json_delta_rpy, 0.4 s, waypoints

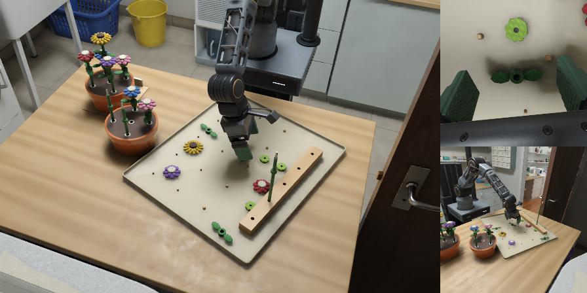R 556 126 54, -5 35 -94, 99 14 0, 91. Base. Camera 1383 331 898, -66 -23 -71, -34 94 2

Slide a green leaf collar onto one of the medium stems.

{"arm": {"position": {"x": 0.7, "y": -0.4, "z": -29.3}, "rotation": {"roll": 0.2, "pitch": -0.1, "yaw": -3.7}}}
